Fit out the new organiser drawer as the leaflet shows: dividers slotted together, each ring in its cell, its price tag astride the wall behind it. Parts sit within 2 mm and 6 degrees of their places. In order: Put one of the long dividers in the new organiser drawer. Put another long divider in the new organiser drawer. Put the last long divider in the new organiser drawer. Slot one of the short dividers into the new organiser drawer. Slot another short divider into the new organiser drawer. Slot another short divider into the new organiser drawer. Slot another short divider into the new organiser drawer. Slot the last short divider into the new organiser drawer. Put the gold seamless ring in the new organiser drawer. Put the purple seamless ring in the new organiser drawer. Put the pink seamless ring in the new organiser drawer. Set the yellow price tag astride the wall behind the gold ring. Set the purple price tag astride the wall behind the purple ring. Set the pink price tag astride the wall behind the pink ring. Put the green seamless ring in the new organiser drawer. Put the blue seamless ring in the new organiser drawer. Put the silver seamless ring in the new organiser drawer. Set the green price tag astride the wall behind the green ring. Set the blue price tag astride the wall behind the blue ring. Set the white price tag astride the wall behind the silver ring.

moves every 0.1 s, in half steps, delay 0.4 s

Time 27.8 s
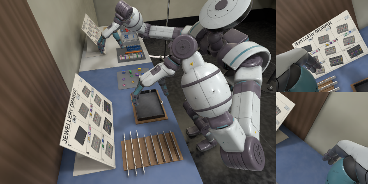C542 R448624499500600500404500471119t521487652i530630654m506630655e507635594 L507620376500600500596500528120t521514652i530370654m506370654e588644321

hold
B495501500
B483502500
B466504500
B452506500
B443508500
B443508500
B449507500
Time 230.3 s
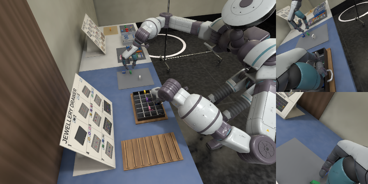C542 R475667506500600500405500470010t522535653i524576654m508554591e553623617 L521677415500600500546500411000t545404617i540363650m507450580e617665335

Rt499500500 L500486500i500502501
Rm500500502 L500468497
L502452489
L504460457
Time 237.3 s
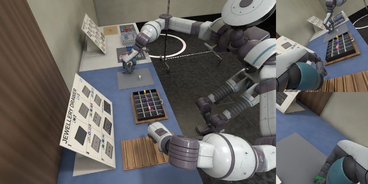C542 R474675506500600500404500472000t521544653i524571655m509554593e553626617 L511659344489598517550520416000t545404617i540364650m507450580e628653326

R503450494m500500496 L500500500
R508442485500502500500m500500496e491478492
R517448464500504500500e481474480
R531464436500508500500t501508498i501491497m500500496
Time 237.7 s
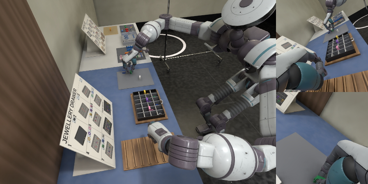C542 R474675506500600500404500472000t522546653i525570655m509555589e553626617 L511660344489598517550520416000t545404617i540364650m507450580e628653326

R543480412501510501500
R548494400501512501500m500500496e445494430
R549498396500512503500e444490425
R552500396500512503500e444488416
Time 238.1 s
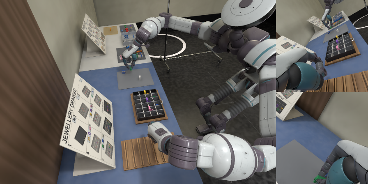C542 R476664503500600500404500474000t521546653i524571655m509555584e551622615 L511660344489598517550520416000t545404617i540364650m507450580e627654326

R554500397500512503500e445488409
R552500396500512500500e446490402
R552500396500512500500e449492396
R552500396500512500500e453490389
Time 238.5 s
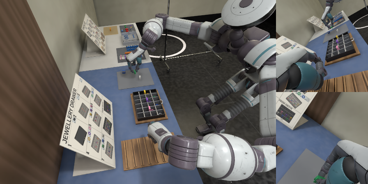C542 R485662485499600500402499481000t521546653i524570655m509555579e541620602 L511660344489598517550520416000t545404617i540364650m507450580e628654326

R554500397501512501500e457492387
R552500399500512503500e464492380
R550504404500510503500e471496384
R546508412500510503500e477498395
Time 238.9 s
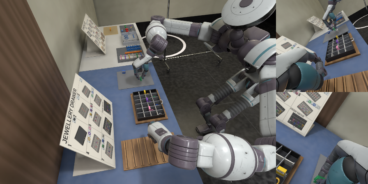C542 R496661464498600499401497490000t521546653i524570655m509555579e531618583 L511659344489598517550520416000t545404617i540364650m507450580e628653326

R534518433e485504419
R520526461500504500500e492508452
R505526488
R500516500
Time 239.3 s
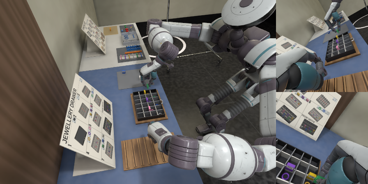C542 R507662444496600500400496498000t521546653i524570655m509555579e524616560 L511659344489598517550520416000t545404617i540364650m507450580e628653326

R500504500
hold
hold
R501502499
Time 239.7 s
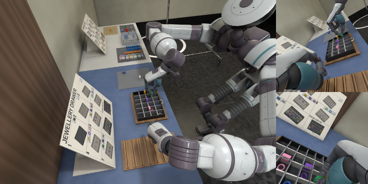C542 R512666435496600500400496502000t521546653i524570655m509555579e522618548 L511660344489598517550520416000t545404617i540364650m507450580e628653326

R503506500
R503508500500498500500
R500510500
R500512500
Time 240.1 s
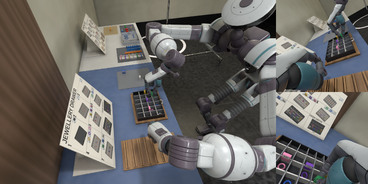C542 R512667435496600500400496502000t521546653i524570655m509555579e522618548 L511660344489598517550520416000t545404617i540364650m507450580e628653326

R500514500
R500512500
R500512500
R500508500
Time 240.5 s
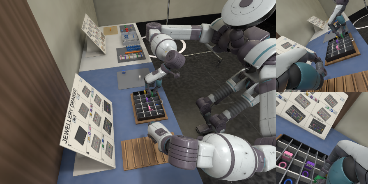C542 R512668435496600500400496501000t521546653i524570655m509555579e522619548 L511660344489598517550520416000t545404617i540364650m507450580e628653326

hold
hold
R500502503t502508498m500501500
hold
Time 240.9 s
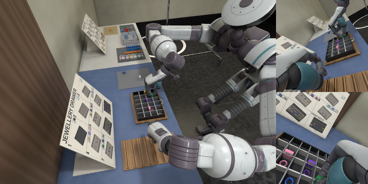C542 R512671434496600500400496501000t521546653i524570655m509555579e522620548 L511660344489598517550520416000t545404617i540364650m507450580e628653326

hold
R499502501
hold
hold
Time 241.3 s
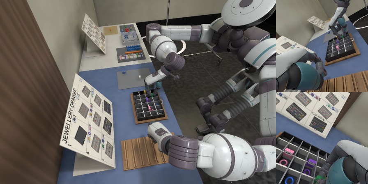C542 R512671435496600500400496501000t522546653i524570655m509555579e522621548 L511660344489598517550520416000t545404617i540364650m507450580e628653326

hold
Rt501504499i501496499
Rt499500500i500499500
Rt500499500i500501500
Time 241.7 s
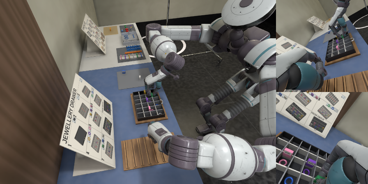C542 R512671435496600500400496501000t522546653i524571655m509556579e522621549 L511660344489598517550520416000t545404617i540364650m507450580e628653326

R500502500
Rt501499500i500501500
Ri500501500
Rt500495500i499505500m500500501
Rt500494500i499506500m500501504
Ri499504500m500500506
Rt500498500m500499510
R497488503500498500500
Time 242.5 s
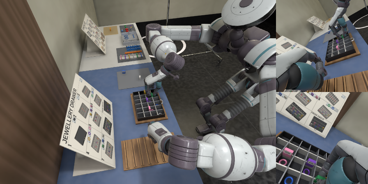C542 R512671435496600500400496501000t522544653i524573655m509556579e522621549 L511660344489598517550520416000t545404617i540364650m507450580e628653326

R493468510500496500500m500500503
R481460529500486500500m500500503e508476551
R464470554500472500500e518480587
R449486573501464499500
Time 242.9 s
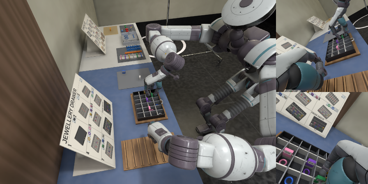C542 R512671435496600500400496501008t522538653i523578655m509555588e522621549 L511660344489598517550520416000t545404617i540364650m507450580e628653326

R445494580500460497500m500500501
R445500580500460497500m500500501
R447502579499460499500e545512617
R445500577499460499500e547510608
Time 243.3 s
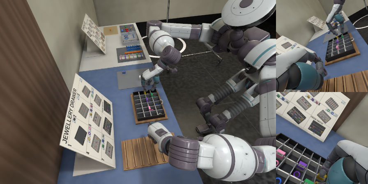C542 R507665442495600500401495488008t522538653i523578655m509555592e523617558 L511660344489598517550521416000t545404617i540364650m507450580e628654326

R447500579499458499500e550510600
R447500582499458499500e549512588
R447500582500460500500e547508579
R445502580501460499500e543508566 L500502500501500499500
